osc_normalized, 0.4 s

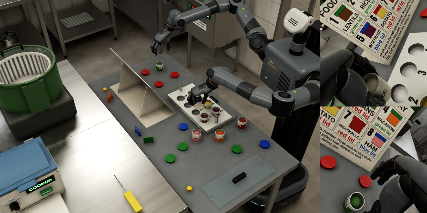R 497 -605 143, 0 0 -100, 100 0 0, 70, tips 17 3 124, 28 90 124, 6 90 125, -13 40 67. L 520 -122 120, 1 0 -100, -89 45 -1, 38, tips 17 -20 123, 26 -74 125, 6 -74 124, -14 -43 56. Base. Camera 1240 1019 1349, -29 -67 -68, -90 43 -3

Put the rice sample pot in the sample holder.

[0.000, 0.000, 0.000, 0.000, 0.000, 0.000, -0.46, 0.000, 0.000, 0.000, 0.000, 0.000, 0.000, 0.000, 0.000, 0.000, 0.000, 0.000, 0.000, -0.017, -0.087, -0.224, 0.008, 0.006, -0.018, 0.52, 0.000, 0.000, 0.000, 0.000, 0.000, 0.000, 0.000, 0.000, 0.000, 0.000, 0.000, 0.000, 0.000, 0.000, 0.000]
